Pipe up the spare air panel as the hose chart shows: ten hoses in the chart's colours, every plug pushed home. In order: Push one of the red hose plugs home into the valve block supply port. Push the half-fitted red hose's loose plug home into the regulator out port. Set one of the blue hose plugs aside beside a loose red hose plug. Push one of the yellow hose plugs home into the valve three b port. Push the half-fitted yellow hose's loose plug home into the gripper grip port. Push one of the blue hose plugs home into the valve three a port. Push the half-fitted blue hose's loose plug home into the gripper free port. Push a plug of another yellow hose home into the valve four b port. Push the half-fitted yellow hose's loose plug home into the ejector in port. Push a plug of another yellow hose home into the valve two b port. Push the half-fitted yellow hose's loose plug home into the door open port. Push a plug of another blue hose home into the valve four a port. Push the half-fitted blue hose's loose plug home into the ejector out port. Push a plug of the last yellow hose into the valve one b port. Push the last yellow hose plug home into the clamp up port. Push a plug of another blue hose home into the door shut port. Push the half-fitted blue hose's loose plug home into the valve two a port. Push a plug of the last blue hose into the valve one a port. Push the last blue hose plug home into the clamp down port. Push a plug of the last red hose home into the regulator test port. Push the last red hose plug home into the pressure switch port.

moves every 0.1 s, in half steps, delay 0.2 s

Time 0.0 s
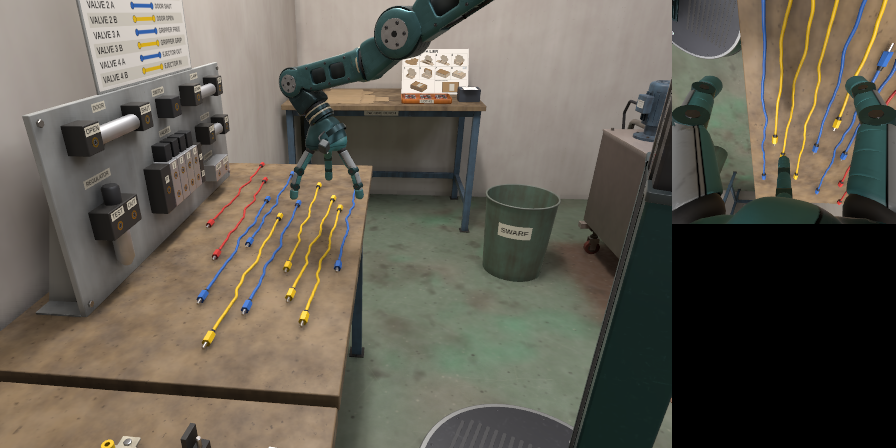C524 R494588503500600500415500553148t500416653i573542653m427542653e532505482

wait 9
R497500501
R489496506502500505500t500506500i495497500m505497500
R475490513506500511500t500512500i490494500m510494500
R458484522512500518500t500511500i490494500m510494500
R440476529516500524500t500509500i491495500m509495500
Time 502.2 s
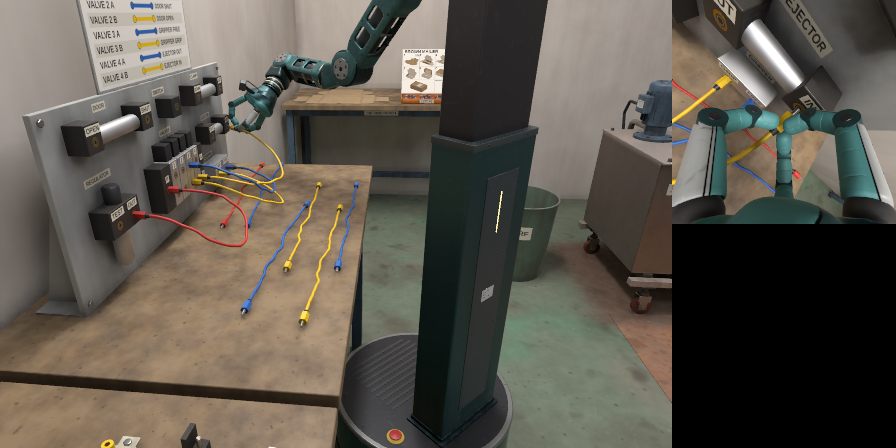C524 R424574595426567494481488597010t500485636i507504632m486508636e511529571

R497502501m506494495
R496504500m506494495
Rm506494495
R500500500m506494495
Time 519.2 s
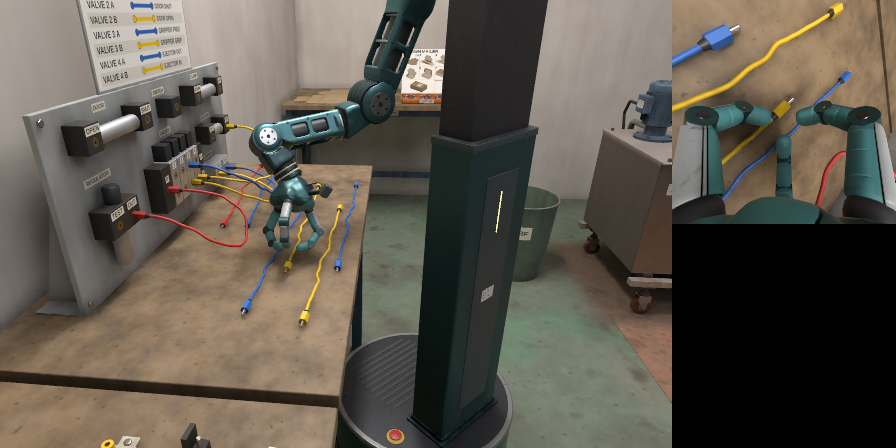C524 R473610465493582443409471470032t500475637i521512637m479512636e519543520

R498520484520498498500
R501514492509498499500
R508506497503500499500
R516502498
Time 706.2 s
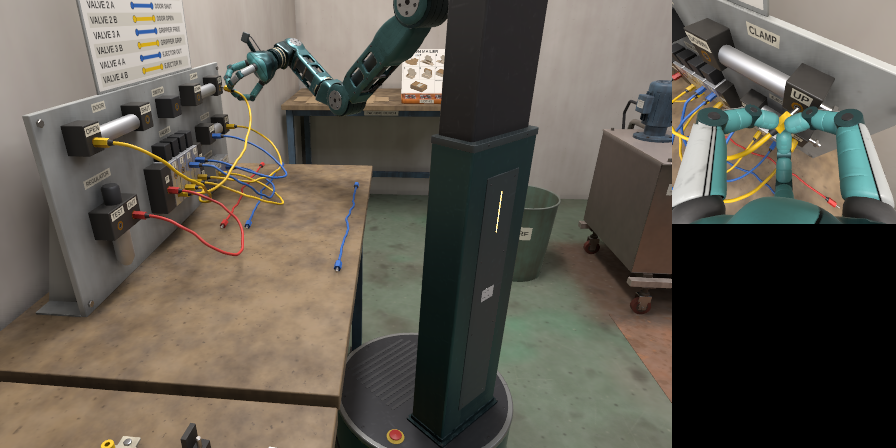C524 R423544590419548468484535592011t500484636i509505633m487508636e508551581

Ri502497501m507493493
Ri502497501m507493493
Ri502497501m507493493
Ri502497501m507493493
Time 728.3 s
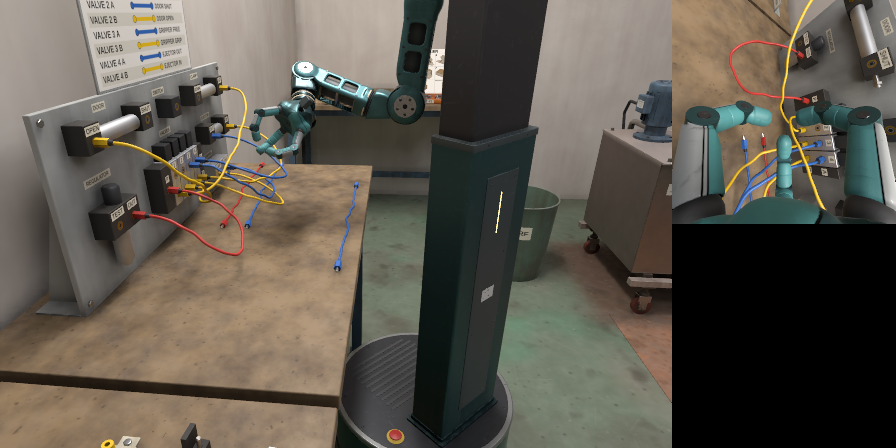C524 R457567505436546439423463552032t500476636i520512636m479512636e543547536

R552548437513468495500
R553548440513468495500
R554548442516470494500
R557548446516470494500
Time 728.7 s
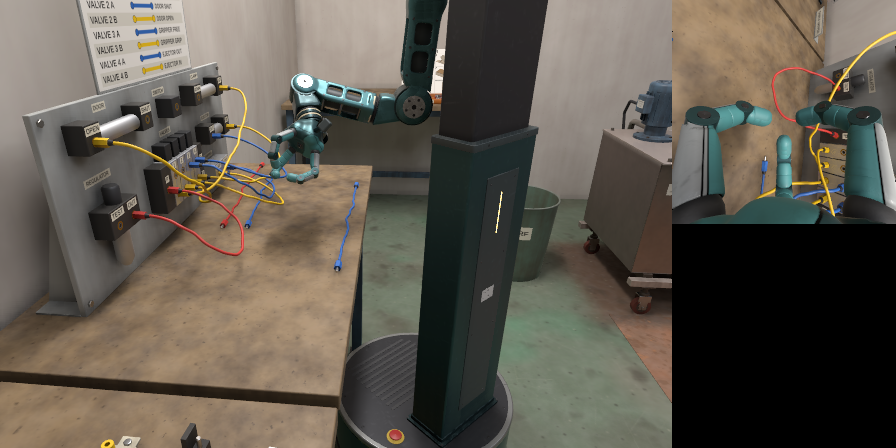C524 R469578491453555431412461528032t500476636i520512636m479512636e546547535

R557546450515470495500
R559546453515470495500
R559548457515470495500
R557548461515470495500
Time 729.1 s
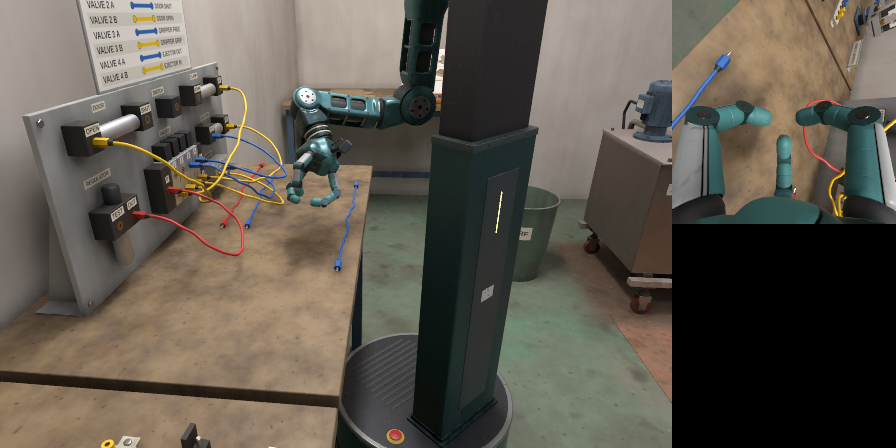C524 R482589479471565429407462503032t500476636i520512636m479512636e547547534

R551548465512474496500
R545548469510478498500
R534544475509482499500
R523536481506488500500
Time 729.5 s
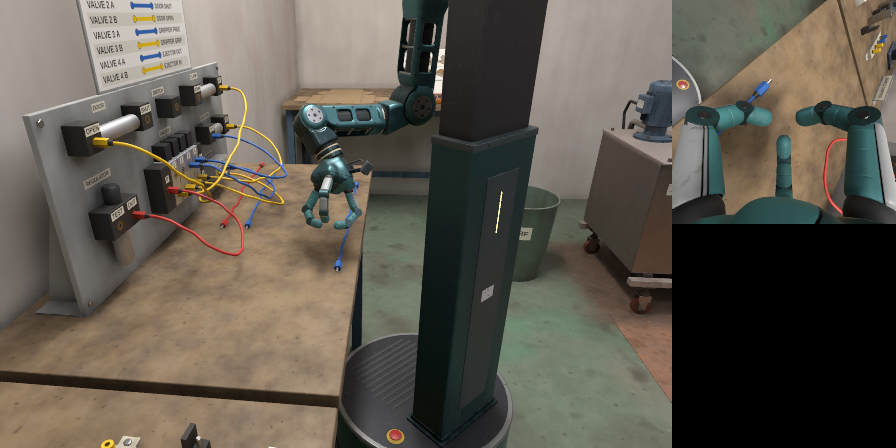C524 R495600471488572432408466480032t500476636i520512636m479512636e546547533

R512526488503494499500
R505516493
hold
R500502500
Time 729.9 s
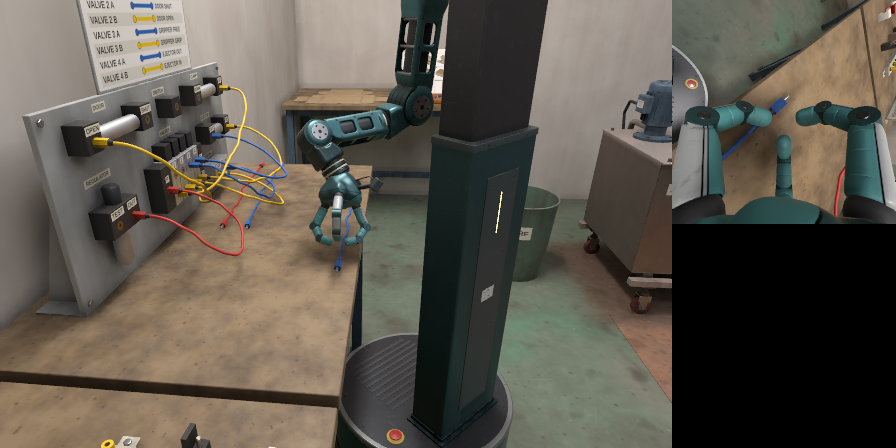C524 R499608467493575434410467472032t500476636i520512636m479512636e544547532

hold
hold
R500504494
R499512487
R500522480500502500500
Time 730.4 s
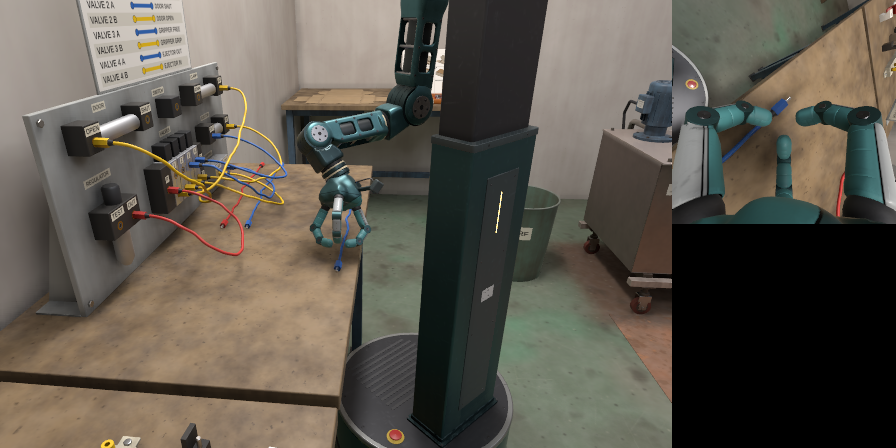C524 R499608467493575434410467472032t500476636i520512636m479512636e544547532

R500528478
R499526482
R499522491
R500516496
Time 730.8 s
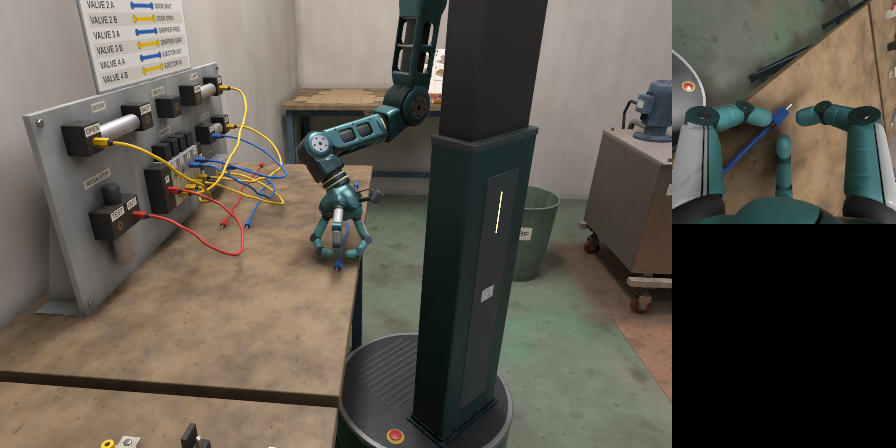C524 R499613462493575434410467473032t500476636i520512636m479512636e542547530

R499512497
hold
R501508498502502501500
Rt500499501
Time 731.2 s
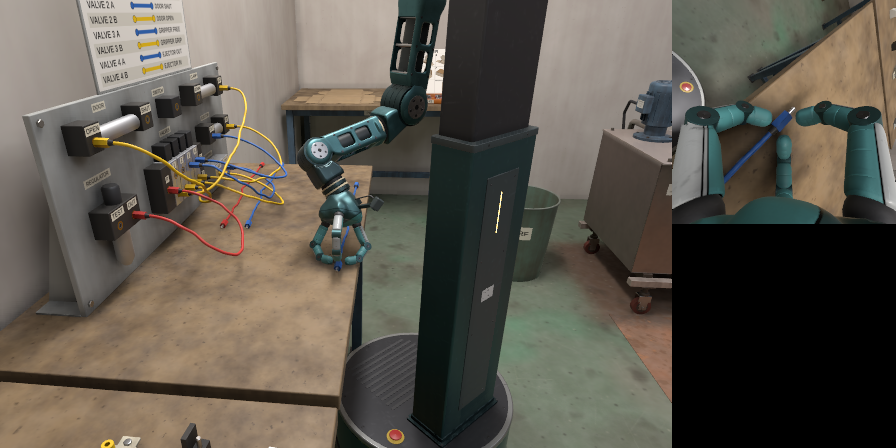C524 R499616461492575434410467473031t500476636i520512636m479512636e540546529

Rm500500501
R500506500
R500502500
R500500500
R502498501t500499501
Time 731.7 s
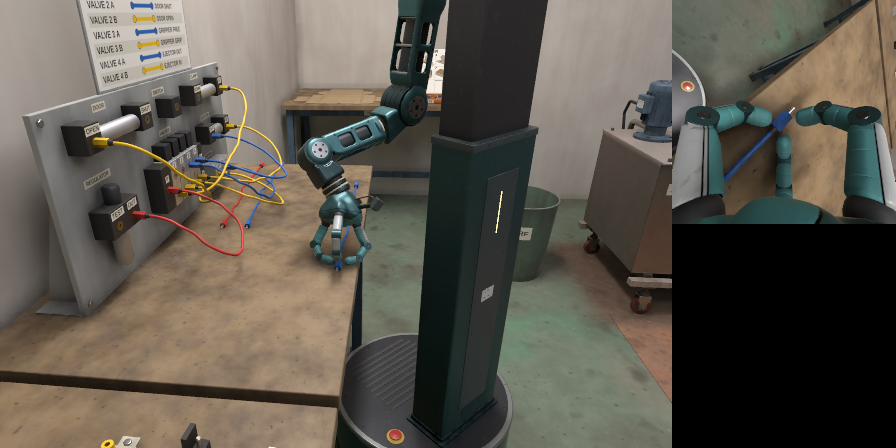C524 R499616461492576435410467473031t500476636i520512636m479512636e540546529

R502500501t500499501
R502504501
R500508500
hold
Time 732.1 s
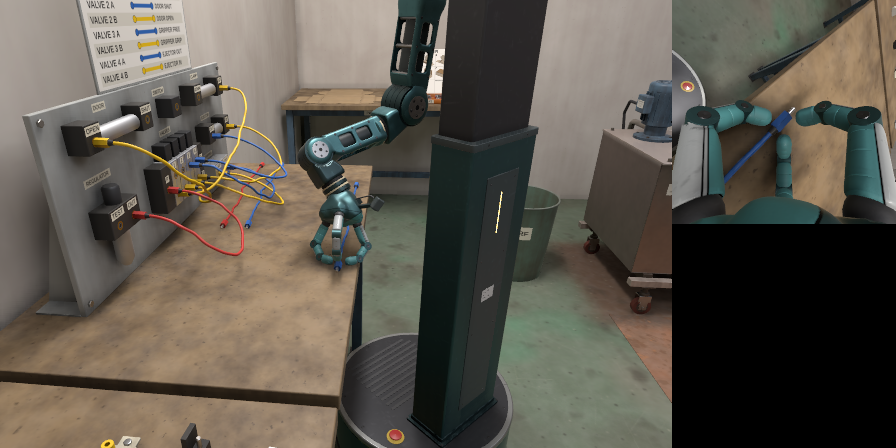C524 R499616461492575435410467473032t500476637i520512636m479512637e541547529

hold
R500508500
hold
hold
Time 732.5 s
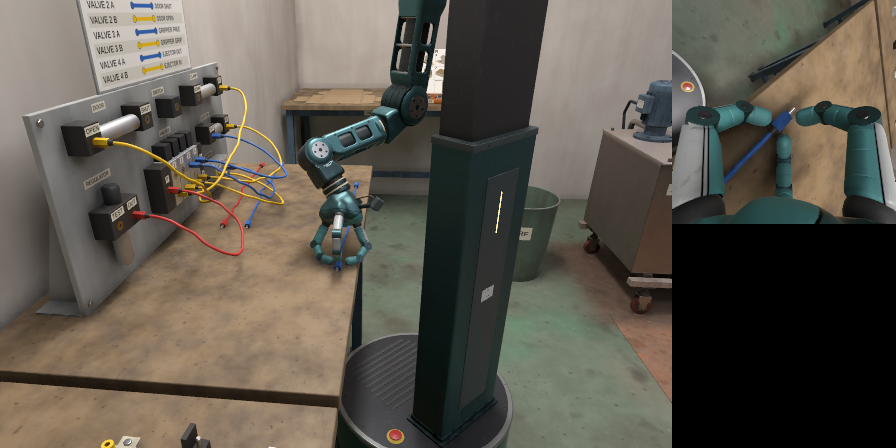C524 R499616461492575435409467473031t500476637i520512636m479512637e540546529

R500504500
R500500500
R500498500m499500499
hold
R500504500m499500500
R500508500t500500499
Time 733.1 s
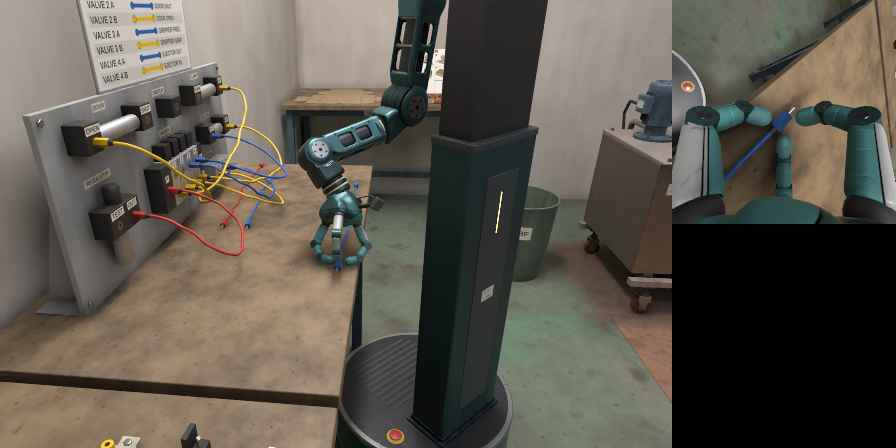C524 R499616461492576435409467473032t500475637i520512636m479512637e541547529

R499508502
hold
hold
Rt500505501i495497500m504497500
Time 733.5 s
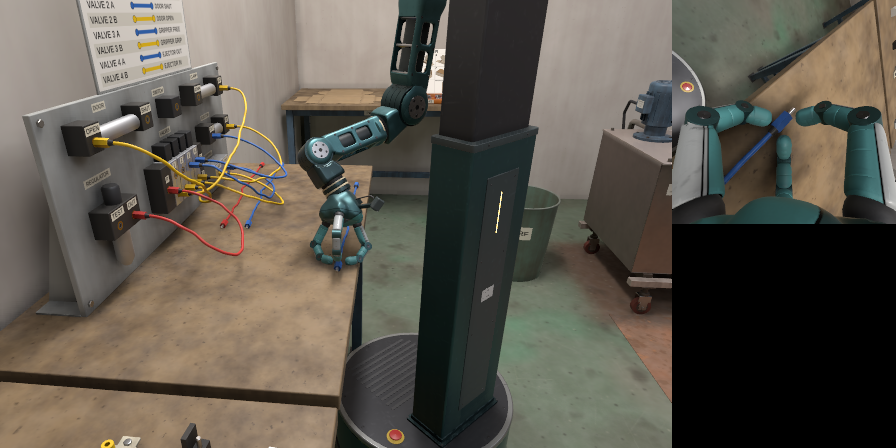C524 R499616461492575434410467473032t500476636i520512636m479512636e540546529

Rt500511501i490494500m509495500
R500508500t500511500i491495500m510494500
Rt500502498i496498497m504498498
Rt500504496i493496494m507496494
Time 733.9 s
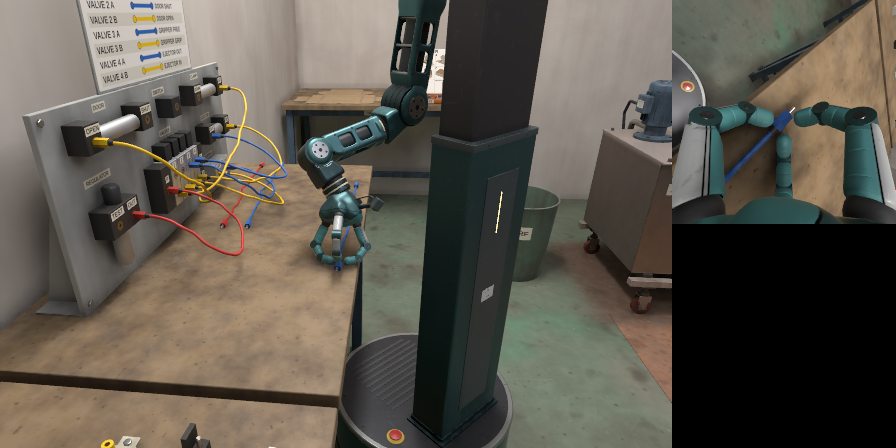C524 R499616462492575435409467473023t500480636i517510637m482510636e540547529

Rt500507494i491495492m510494491
Rt500507496i492496495m509494494
Rt500508496
Ri499499501m510494494
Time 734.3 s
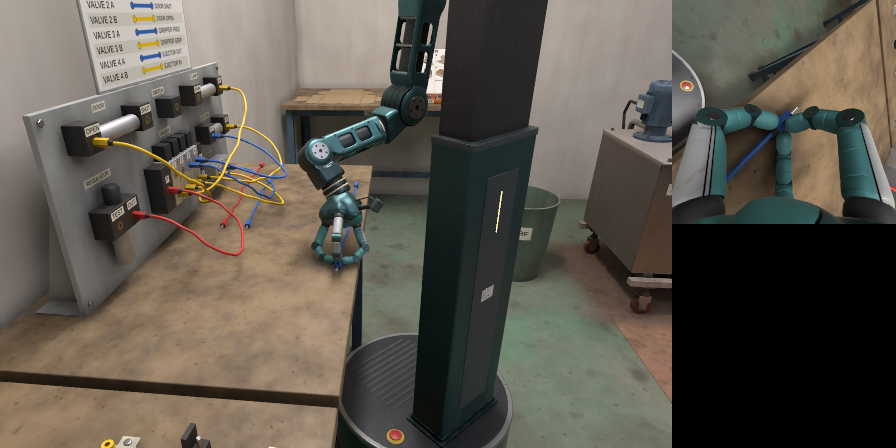C524 R499616461491575435410467473011t500484635i508504632m486508635e540547529

Ri500500502
hold
hold
hold
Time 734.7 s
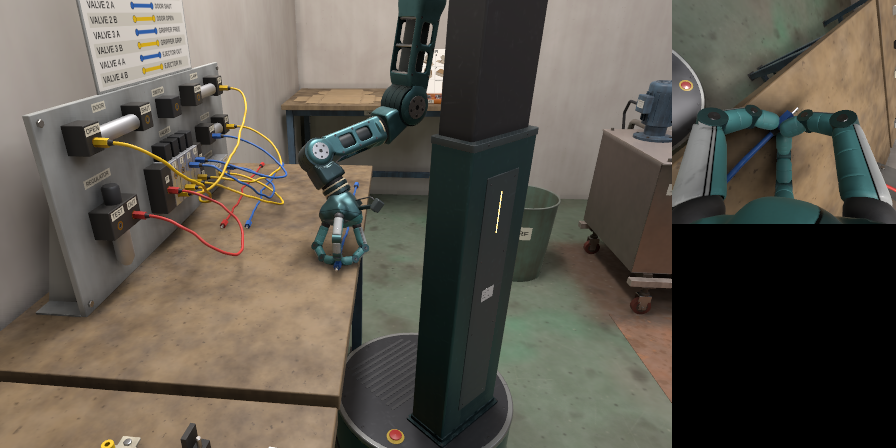C524 R499616461491575435410466473007t500485636i504502630m486508636e540547529

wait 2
Rt500507495m510493492
Ri501500501m510493492
Rm510493492
Rm510493492
R503500499m509492492
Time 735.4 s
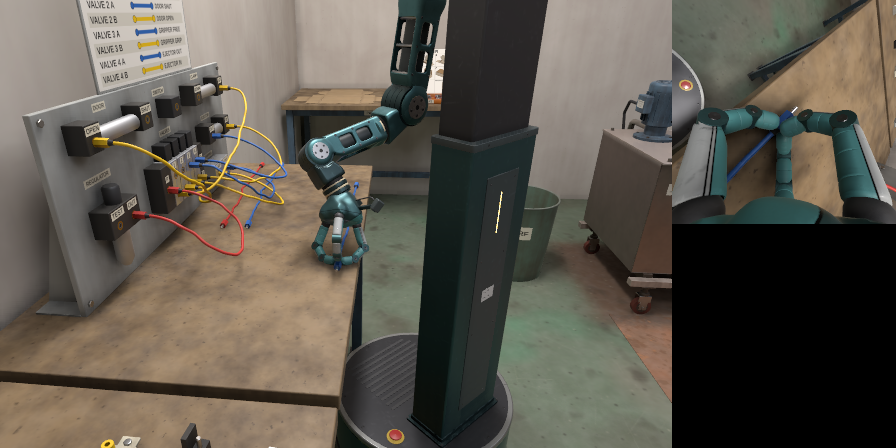C524 R499616462491575435410466473007t500485636i504502630m486508636e541547529

R503494499m509492492
R500484500m510492492
R498472499t500504497i504502503m506494494
R500470500i504502503m506494494
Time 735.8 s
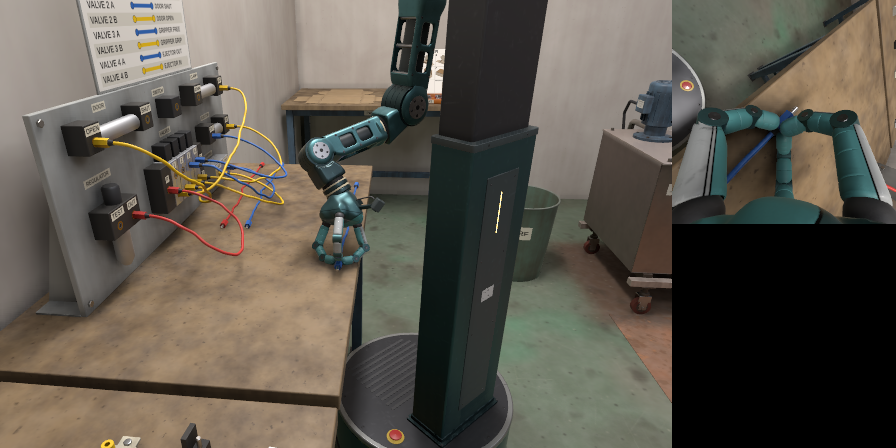C524 R499616461492575435410467473008t500485636i504503630m486508636e541547529

R502474501i503501503m506493495
R500482500i501500501m506494495
Ri499499500m506494495
Ri499499499m506494495
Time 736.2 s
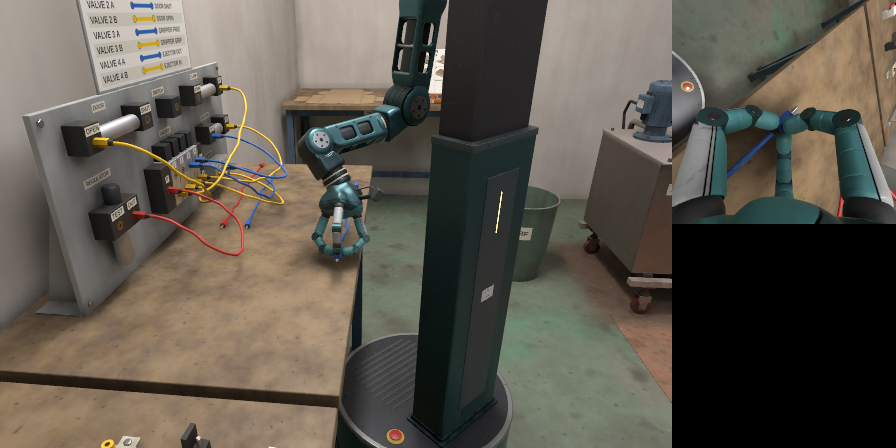C524 R499610461492575435410467473010t500485636i507504633m486508636e542547530

R500500500i499499499m506494495
Ri499499499m506494495
R499496502m506494495
R496488500500502500500m506494495
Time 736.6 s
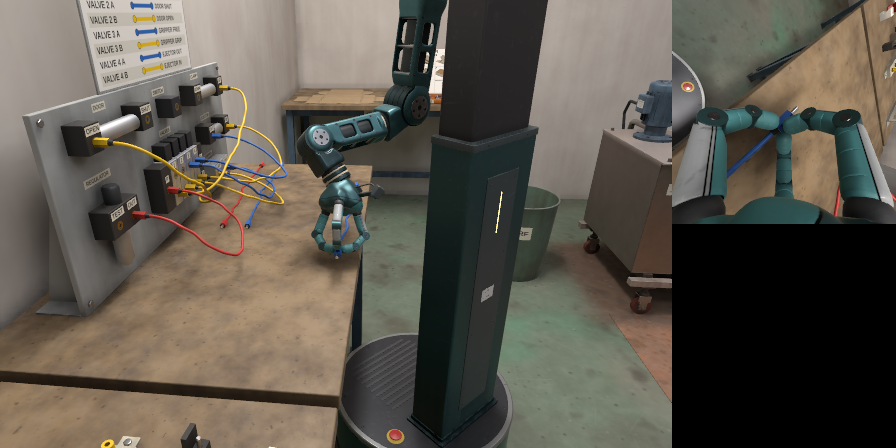C524 R499609461492575435410467473010t500485636i507504632m486508636e542547530

R485476500499508502500i500499500m506494495
R469466502499516502500i500499500m506494495
R455460505500524504500i500499500m506494495
R445458507500530504500i500499500m506494495
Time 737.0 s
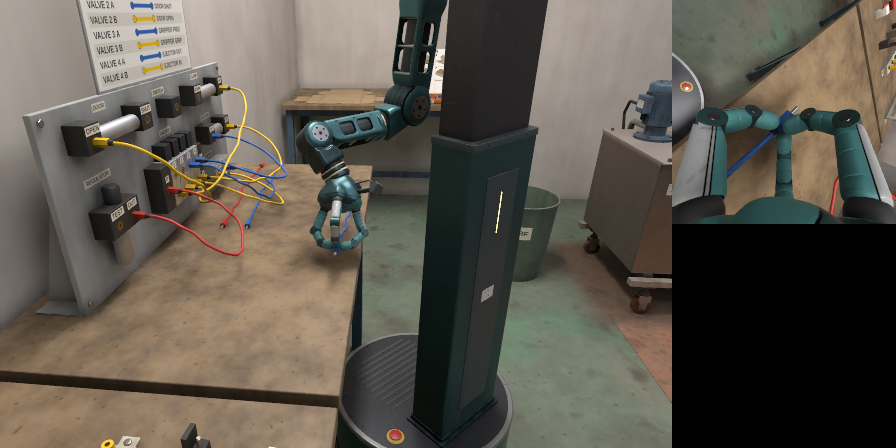C524 R498606462490575435409466476010t500485636i507504632m486508636e542547530

R443458511498534504500i500499500m506494495
R442456510498536504500i500499499m506494495
R440456514498536504500i500499499m506494495
R438454513498534506500i500499500m506494495
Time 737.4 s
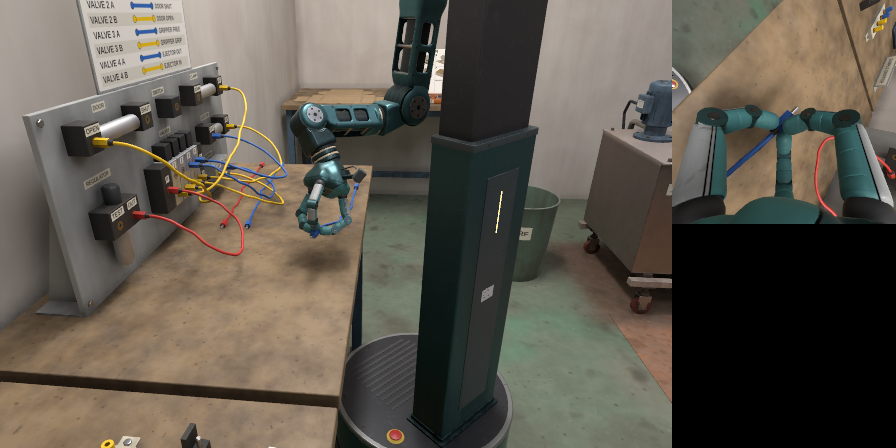C524 R486597463474574438407464496010t500484636i507504632m486508636e542547531

R437454515500534506500i500499500m506494495
R435452516500536504500i500499500m506494495
R435450516498536504500i500499500m506494495
R435448516498536506500t500504498i501499501m506494495
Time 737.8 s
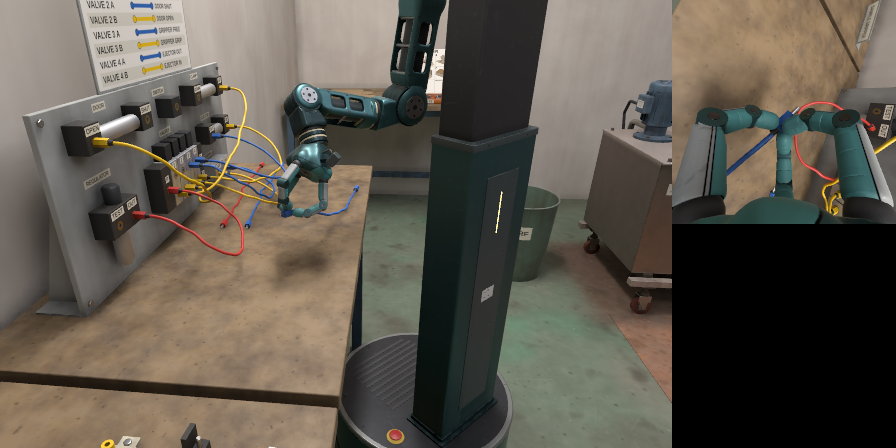C524 R472587466456573447410461520009t500485636i506504631m486508636e540547530

R435446516498536506500i501499501m506493495
R437446517498534506500i501499501m506493495
R438446518498534506500i500499500m505493495
R438446518498536506500i500499500m505494495
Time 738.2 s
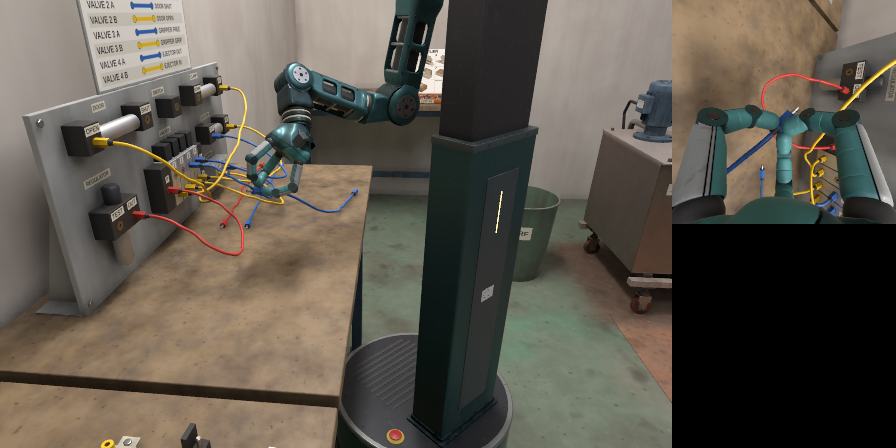C524 R457576470441571461420459544009t500485636i506504631m486508636e535546528

R440448519496536505500i500499500m505494495
R442450519496534505500i501499500m505493495
R444450520496534505500i501499500m505493495
R445452518496536505500i501499500m505493495
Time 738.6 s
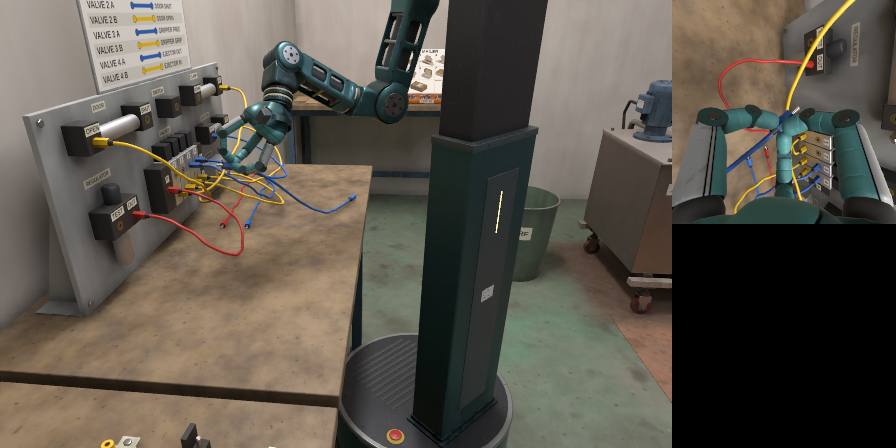C524 R443564475430568476436458564009t500484636i506504631m487508636e527544525

R445454518496536505500t500505497i501499500m505493494
R446454516496534505500t500503499i504500503m503496497
R447458517496532505500t500503498i502500502m504495496
R446464515496528505500t500504497i501499500m505494495
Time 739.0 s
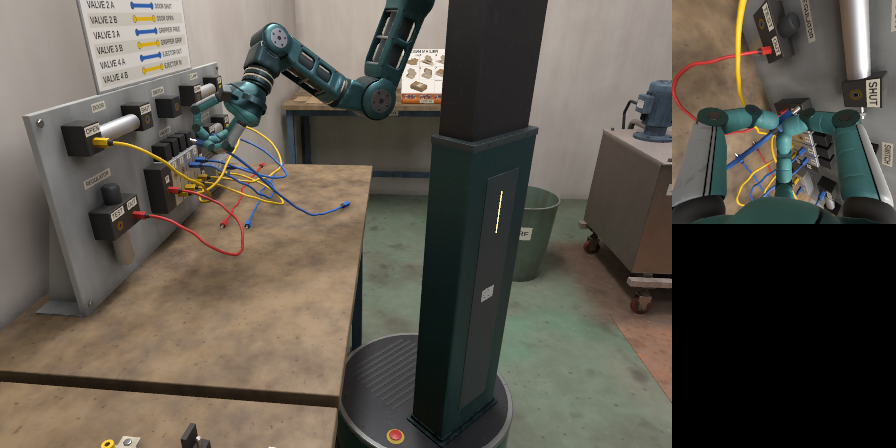C524 R431553479424565493457458580009t500484636i506504631m487508636e519541521

R449472513496524505500t500505497i499498499m505494495
R456484512496516505500t500506497i498497499m507493495
R464494509497510503500i498497499m507493495
R474500506i499497500m507493495
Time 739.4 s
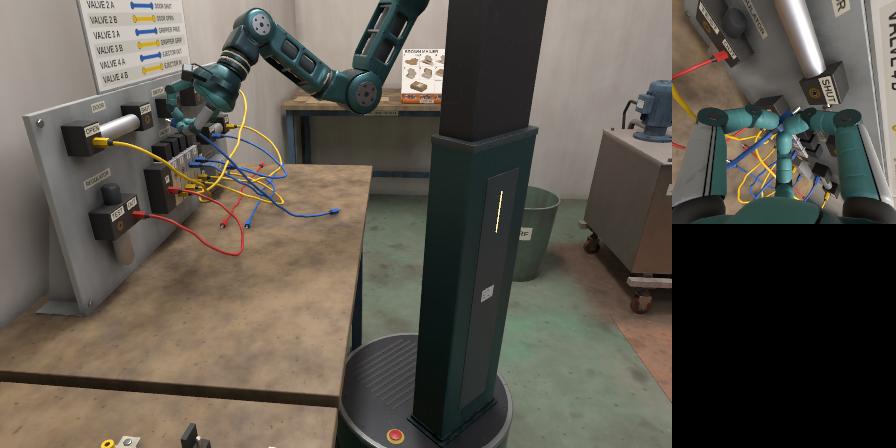C524 R419545483422563508477460589010t500484636i507504632m487508636e511536517

R486504503i500498501m507493494
Ri501498501m507492494
Rt500506496i501499501m507492493
Ri501499501m507492493
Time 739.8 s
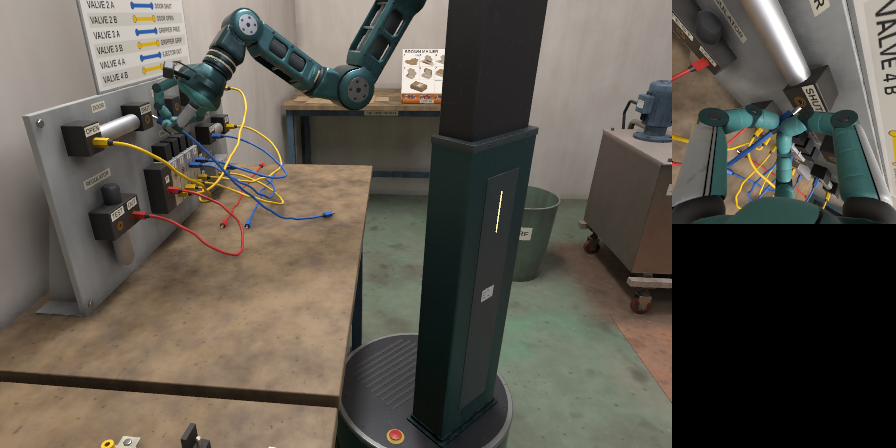C524 R413545484422562511482461590008t500485637i505503631m487508637e508534517

Ri502499501m507492493
Ri502499501m507492493
Ri502499501m507492493
Rt500507496i502499501m507492493
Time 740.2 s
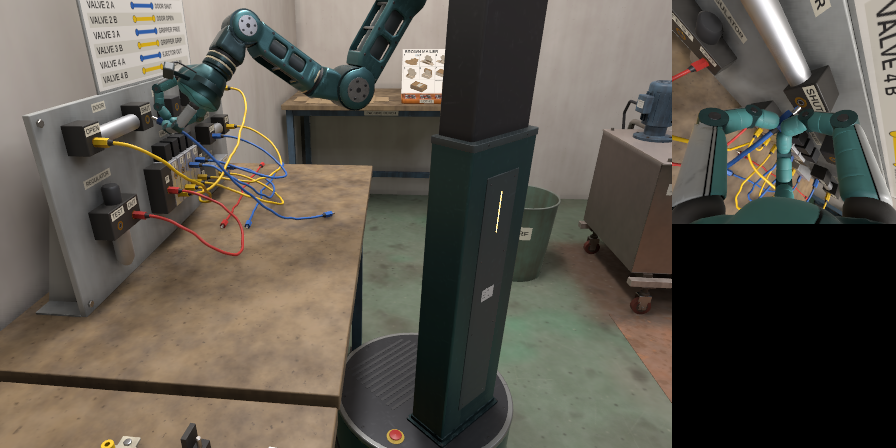C524 R413545484422562511481461590008t500485637i505503631m487508637e508534517

Ri502499501m507492493
Ri502499502m507492493
Ri502499501m507492493
Ri502499501m507492493
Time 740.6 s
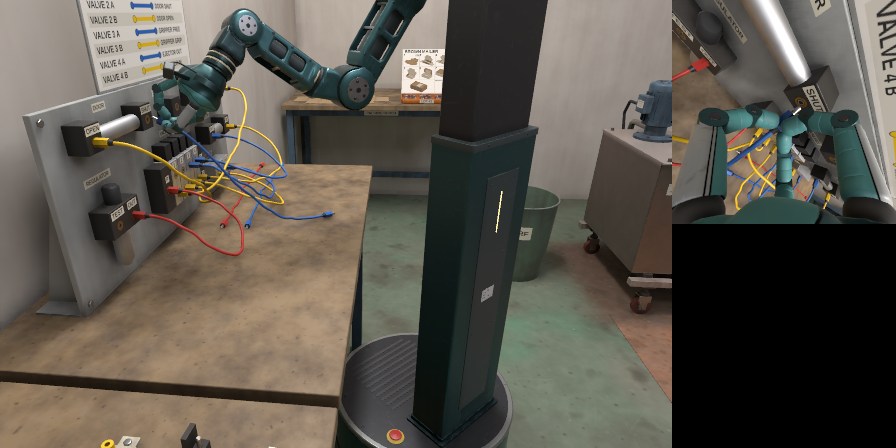C524 R413545484422562511481461590008t500485637i505503631m487508637e508534517

Ri502499501m507492493
Ri502499501m507492493
Ri502498501m507492493
Ri502498501m507492493
Ri502498501m507492493
Rt500507495i502498501m507492493
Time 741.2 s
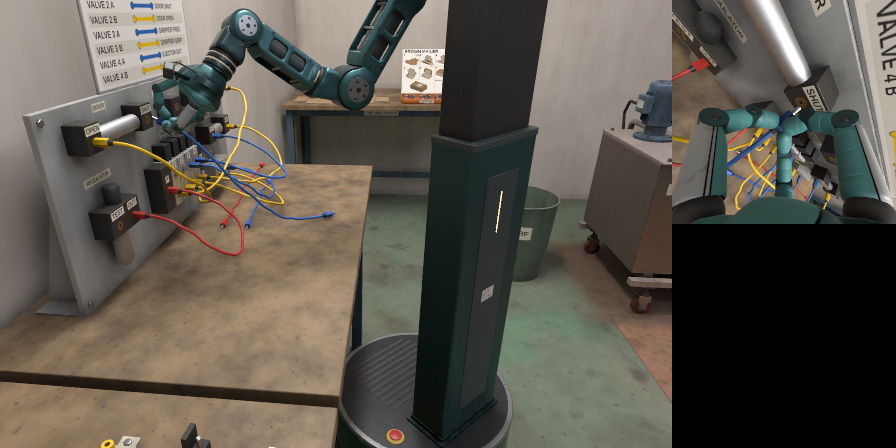C524 R413545484422562511481461590009t500485637i506503631m487508637e508534517

Ri502498501m507492493
R500498500500502500500i502498502m507492493
R499500497500504496500i502498502m507492493
R497500497500504494500i502498501m507492493
R494500498i502498501m507492493
